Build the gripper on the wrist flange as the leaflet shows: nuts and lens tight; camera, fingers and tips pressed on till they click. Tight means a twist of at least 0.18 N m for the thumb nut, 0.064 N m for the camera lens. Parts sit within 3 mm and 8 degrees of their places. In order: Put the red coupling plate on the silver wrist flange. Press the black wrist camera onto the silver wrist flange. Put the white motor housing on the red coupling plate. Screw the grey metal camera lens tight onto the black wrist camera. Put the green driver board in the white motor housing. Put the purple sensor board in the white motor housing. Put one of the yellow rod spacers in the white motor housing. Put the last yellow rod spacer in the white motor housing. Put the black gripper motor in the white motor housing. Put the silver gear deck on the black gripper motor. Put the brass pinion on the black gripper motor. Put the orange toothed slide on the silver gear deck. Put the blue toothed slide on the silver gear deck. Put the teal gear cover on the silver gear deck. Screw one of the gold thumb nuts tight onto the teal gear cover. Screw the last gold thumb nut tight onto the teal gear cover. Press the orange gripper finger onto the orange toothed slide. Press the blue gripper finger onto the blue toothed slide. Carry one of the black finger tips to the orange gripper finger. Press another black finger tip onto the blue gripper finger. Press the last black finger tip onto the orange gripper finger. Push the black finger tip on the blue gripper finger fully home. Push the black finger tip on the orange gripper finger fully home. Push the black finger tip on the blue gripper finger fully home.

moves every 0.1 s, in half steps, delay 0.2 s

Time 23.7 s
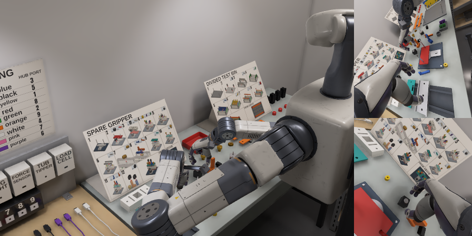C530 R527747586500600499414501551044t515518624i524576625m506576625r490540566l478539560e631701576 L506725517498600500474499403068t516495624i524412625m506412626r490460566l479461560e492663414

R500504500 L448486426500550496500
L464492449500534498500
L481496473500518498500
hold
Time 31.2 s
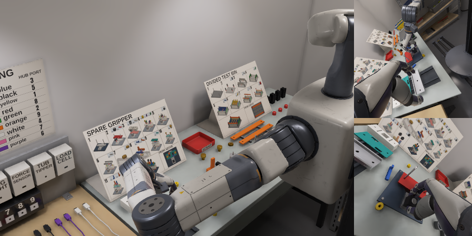C530 R545752547500600504433497574023t515527624i524564625m506565624r490543556l478542551e640714555 L492722497500600500434500425068t516495624i524412625m506412626r490460566l479461560e493653406

R502510500
R502506500
R500500500
R500496500
R500494500
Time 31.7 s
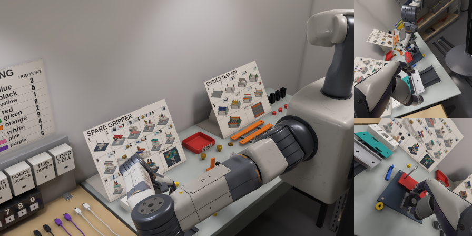C530 R545752547501600503433498574023t514527624i523564625m506565625r490543556l478542551e640714555 L492722497500600500434500425068t516495624i524412625m506412626r490460566l479461560e493653406

R500494500
R500494500
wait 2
R500498500t501516496i499492498m499493497 L491508518500486500500i500499500m500499500
Rt499500500i500499500m500499500 L481520537500466500500
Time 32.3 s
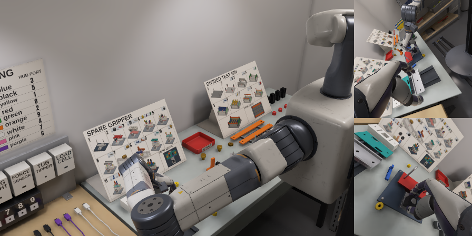C530 R545751547501600503433498574023t515527624i523565625m507566625r490543556l478542551e640714555 L492722497500600500434500425068t516495624i524412625m506412626r490460566l479461560e493653405

Rt500498500i500502500m500502500 L464536567500440500500
R500496500t500496500i500504500m500504500 L451548588500422500500
R500482500t501491499i500510499m500510499r500499502l500499501 L445554602502412502500
R502464500m500509500r500497503l501498505e492496510 L443554606502408502500e494566568
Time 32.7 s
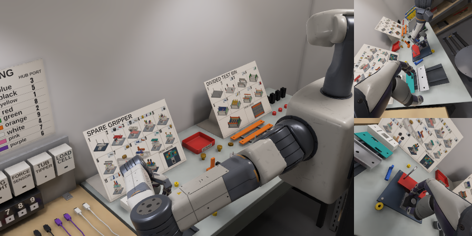C530 R545751547501600504433498574028t514524625i524567626m506567625r490543556l478542551e640714555 L487726506500600500456500410069t516495624i524411625m506411626r490460566l479461560e492656408

R506448504500496500500t500495500i500506500m500505500r500499505l500499503e493492520 L442554608502406502500e501580578
R516440515500490500500t500499500r500499503l501498505 L440554608502404502500e511592592
R537446539500470498500r500500502l500500503 L440556608502404504500
R562456564498448498500t500501500r500501504l500500503 L443554606502406504500
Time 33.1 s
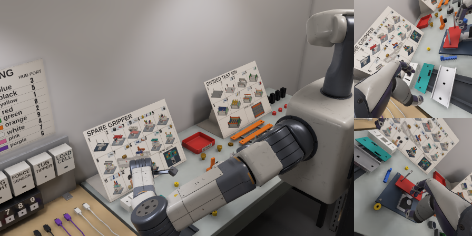C530 R545744547501600504432498573044t515517624i524576625m506576625r490541560l478541554e639714556 L476737525501600499514499401069t516495624i524411625m506411626r490460566l479461560e491667421

R587464589498428498500r500500504l500500502 L453546591502422504500
R599464599496418500500r500500503e654378637 L466532569500440504500
R605464601496412498500 L479520537500466502500
R603464599496414498500r500499501l501500501 L492510514
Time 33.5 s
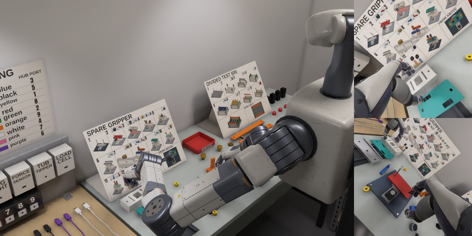C530 R558736559501600504411499545043t515517624i524576625m506576625r490541564l478540558e653706572 L467747544500600500564500423069t516495624i524411625m506411626r490460566l479461560e496684441

R593464591496422500500 L496506500500496502500
R585468587496430500500r500499501 L498502498
R577472581494436500500r500500501l500499501
R577474585496436500500
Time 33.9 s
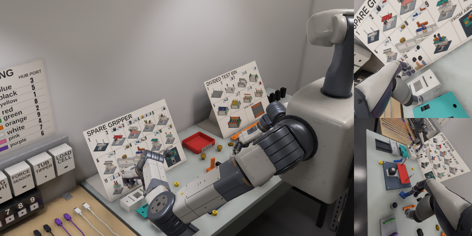C530 R576729577501600503400501492043t515518624i524576625m506576625r490540565l479540559e679676592 L465749547500600500572500430069t516495624i524411625m506411626r490460566l479461560e498688448

R577472583496434500500
R568474572496442500500
R552480556496454500500
R533490535498470500500
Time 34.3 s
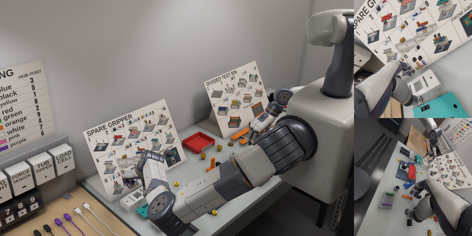C530 R591724592500600501412501452043t515518624i524576625m506576625r490540566l478539560e689658595 L465749547499600500572501430069t516495624i524411625m506411626r490460566l479461560e498688449

hold
R504498504
hold
hold
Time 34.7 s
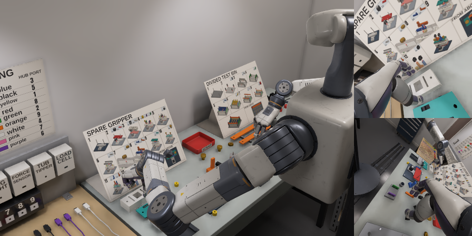C530 R597722598500600500422500437043t515518624i524576625m506576625r490540566l478539560e690656595 L465749547499600500572501430069t516495624i524411625m506411626r490460566l479461560e498688449

hold
L500512500
L500522500
L502534500
L502534502
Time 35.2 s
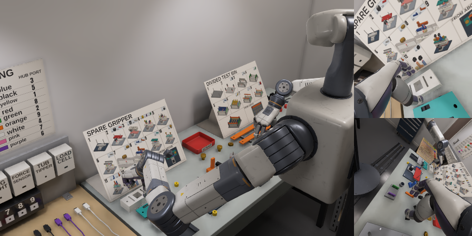C530 R597722598500600500422500438043t515518624i524576625m506576625r490540566l478539560e690656595 L465749547499600500572501430069t516495624i524411625m506411626r490460566l479461560e498688449

L502528500
L498518500
hold
hold
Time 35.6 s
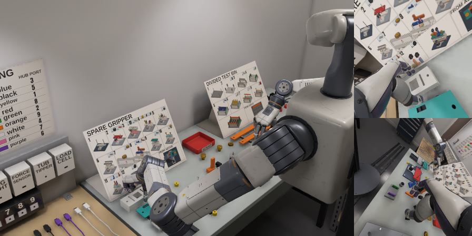C530 R597722598500600500422500438043t515518624i524576625m506576625r490540566l478539560e690656595 L465755547499600500572500430069t516495624i524411625m506411626r490460566l479461560e500690450

hold
Lt499494500i500505500m500505500
hold
Li500505500m500505500
Lt500495500i500505500m500505500
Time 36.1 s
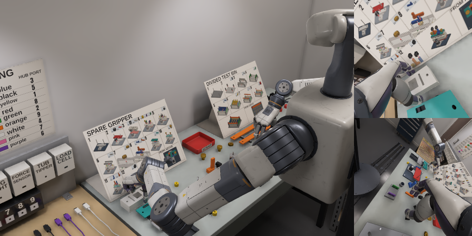C530 R597722598500600500422500438043t515518624i524576625m506576625r490540566l478539560e690656595 L465756547499600500572501430067t515494624i524412625m506412626r490460566l479461560e500690450

Li500505500m500505500
Lt500496500i500505500m500505500
Lt500501500i500501500m500501500
Lt501490500i500504500m500504499r500500499l500499499
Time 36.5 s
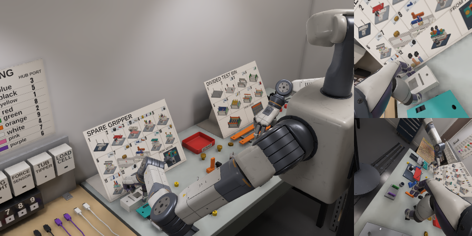C530 R597722598500600500422500438043t515518624i524576625m506576625r490540566l478539560e690656595 L465756547499600500572501430054t515488624i524419625m506419626r490460566l479461560e500690450

Lt501480497i499508499m500509497r500500497l500500498
Lt502472495i499512499m499512497l501500497
L500498500t502474495i499512498m499512497r500500497l501500497
L500484500t502473495i499515498m499515497r500500497
L504468500r500500497l501500498
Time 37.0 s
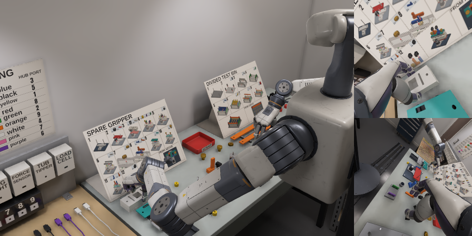C530 R597722598500600500422500438043t515518624i524576625m506576625r490540566l478539560e690656595 L465756547499600500572501430051t515486624i524420625m506420625r490460563l479461557e500690450

L522450505t502473494m500514497r500500497l500500498
L546440509500502500500e490488490
L580436517r500500497l500500498e496494494
L605438521e504504504
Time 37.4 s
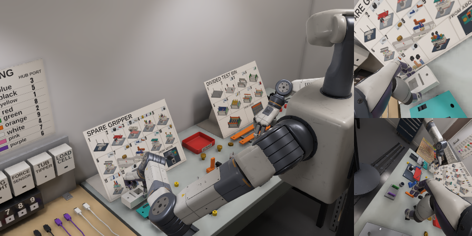C530 R597722598500600500422500438043t515518624i524576625m506576625r490540566l478539560e690656595 L467750547499600500572501430050t515486625i524421625m506421625r490460560l479461554e499689449

L625442526t501473494i499514498r500499498l500499498e511514516
L629444526500502498500
L629444526
L629444526r499499499l500499499
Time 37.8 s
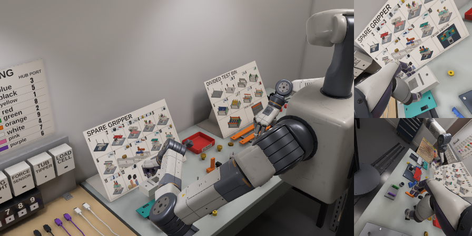C530 R597722598500600500422500438043t515518624i524576625m506576625r490540566l478539560e690656595 L487738551499600500571501430050t515486624i524421625m506421625r491460558l479460552e500690449

L629446526498502500500
L631450528e530518569
L625466528r500499499l500499499e536518569
L615484526e540520563
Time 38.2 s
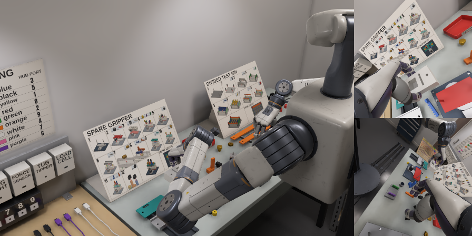C530 R597722598500600500422500438043t515518624i524576625m506576625r490540566l478539560e690656595 L511728556499600500570501429050t515486624i524421625m506421625r490459557l478459551e504694457

L589502517
L560510512
R500500500 L530510505
L512508502500502498500
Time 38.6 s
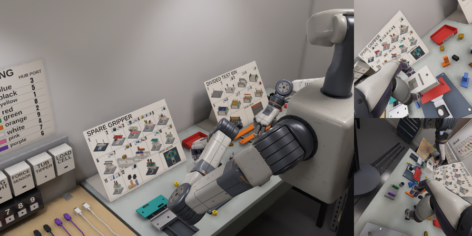C530 R597722598500600500422500438043t515518624i524576625m506576625r490540566l478539560e690656595 L531725560499600500570500429050t515486624i524421625m506421625r490458556l478458551e511697469

hold
hold
hold
hold
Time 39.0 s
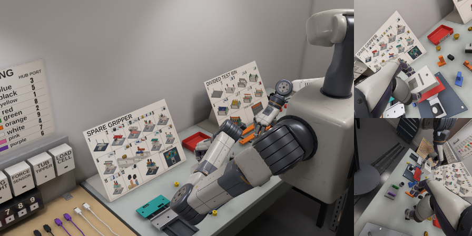C530 R597722598500600500422500438043t515518624i524576625m506576625r490540566l478539560e690656595 L534727560500600500569500428050t515486624i524421625m506421625r490458556l478458551e513699470

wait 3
L500502500500500502500
L500506500
L500510498
L500510498t503473495r500499500
L500508500498498502500
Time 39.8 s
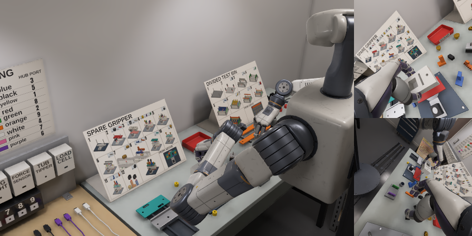C530 R597722598500600500422500438043t515518624i524576625m506576625r490540566l478539560e690656595 L534728560499600500569500428050t515486624i524421625m506421625r490458556l478458551e513699470

L500508500
L502504500500500500500
L500502500
hold
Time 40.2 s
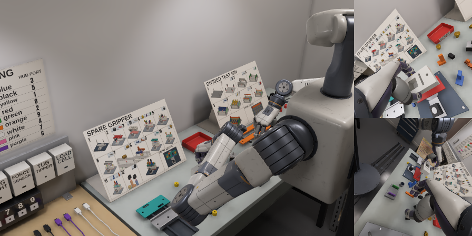C530 R597722598500600500422500438043t515518624i524576625m506576625r490540566l478539560e690656595 L534729560499600499570500429050t515486624i524421625m506421625r490457556l478458550e514699470

hold
L500504500
L500508500
L500512500
L500510500
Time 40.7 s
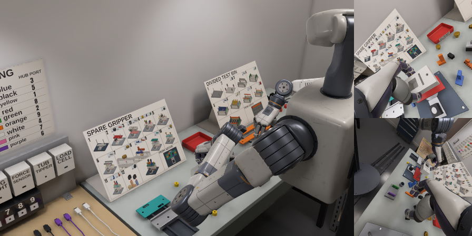C530 R597722598500600500422500438043t515518624i524576625m506576625r490540566l478539560e690656595 L534730560499600499570500428050t515486625i524421625m506421625r490457556l478458550e514699470

L500506498
L500502496
L500500500
L502502504
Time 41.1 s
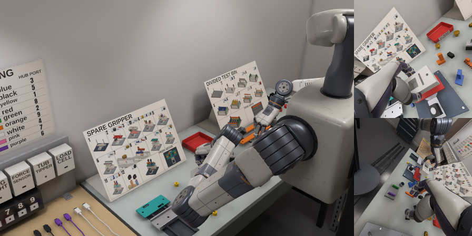C530 R597722598500600500422500438043t515518624i524576625m506576625r490540566l478539560e690656595 L534732560499600499570500428050t515486625i524421625m506421625r490457556l478458550e515700469

hold
L500504500
hold
hold
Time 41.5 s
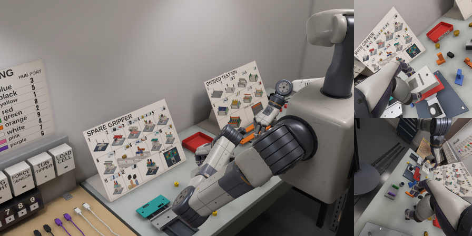C530 R597722598500600500422500438043t515518624i524576625m506576625r490540566l478539560e690656595 L534732560499600499570500428050t515486625i524421625m506421625r490457556l478458550e515700469

hold
L500518500
L500536500
L500552498e506508490
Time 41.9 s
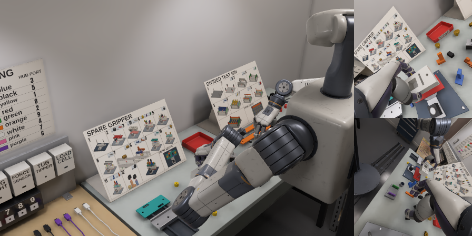C530 R597722598500600500422500438043t515518624i524576625m506576625r490540566l478539560e690656595 L534733560499600499570500428050t515486625i524421625m506421625r490457556l478458550e515700469

L500552500e506508490
L500552500e506508492
L500546500
L500534500
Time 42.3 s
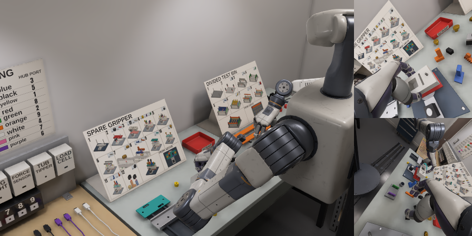C530 R597722598500600500422500438043t515518624i524576625m506576625r490540566l478539560e690656595 L534741560499600499570500428050t515486625i524421625m506421625r490457556l478458550e516702467

L500520500
hold
hold
hold
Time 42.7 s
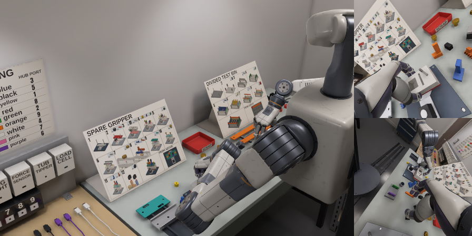C530 R597722598500600500422500438043t515518624i524576625m506576625r490540566l478539560e690656595 L534748560499600499570500428050t515486625i524421625m506421625r490457556l478458550e517703466

R490512490500490500500t500501500 Lt501486498i499507499m500507499
R481526475500478500500 L500498500t499500500i500501500m500501500
R463548455498462500500 Lt500502500i500498500m500498500
R452564440500450500500 L500494500t500504500i500496500m500496500
R442576430500440500500 L500478500t501507500i500492500m500492500r500501502l500501501
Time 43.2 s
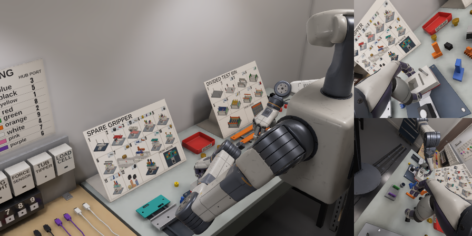C530 R595724596500600500426500433043t515518624i524576625m506576625r490540566l478539560e688658596 L534748560499600499570500428052t515487625i524421625m507421626r490457556l478458550e517703466

R440578428500436500500 L498460498m500494500r500503503l501502505
R440578428500436500500 L490446486500508500500t500503500i500497500r500502506l500501504
R442572432500440500500 L481440469500520500500t500499500r500501504l501502504
R454558442500452500500 L460438441500540500500m500501500l500501504e426452426
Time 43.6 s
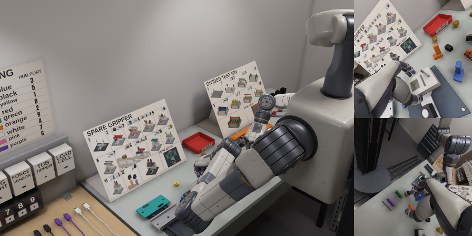C530 R585737584500600500455500411042t515518624i524576625m506576625r490540566l478539560e672673597 L534744560499600500570500428065t515494625i524414626m507414626r490458558l478459552e517703466

R467540459500466500500 L441442414500558500500r500500502l501501504e406426385
R483524479 L427452392498572500500r500500502
R494514492 L426462382498580498500r500500502
L426472380498582498500r500500502l500500501
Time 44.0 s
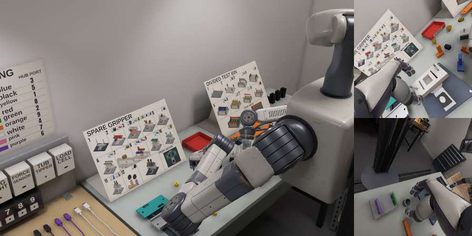C530 R576749573500600499486499401042t515518624i524576625m506576625r490540566l478539560e654682595 L527733551498600500552501415065t515493625i524413626m507414626r490459562l478461557e505695454

R502502500500500500500 L426476384500580498500r500500502
L429480392500574496500r500500502e472368385
L433484402500566496500e487388412
L435486410500560498500
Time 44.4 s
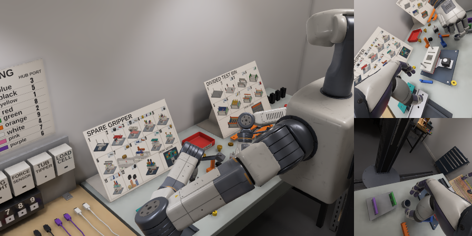C530 R575750572500600500489500401042t515518624i524576625m506576625r490540566l478539560e653684595 L513727529498600499502499400065t515493625i524413626m507414626r490460565l479461559e491672425

L435486410500562498500
L437486410500562498500
L445486418500556498500
L456488435500544498500
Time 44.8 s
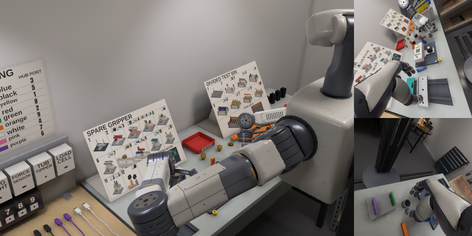C530 R575750572500600500489500401042t515518624i524576625m506576625r490540566l478539560e653684595 L501724511499600500461499408065t515493625i524413626m507414626r490460566l479461559e490655411

L473494459498528498500
L487496482498514498500
hold
hold
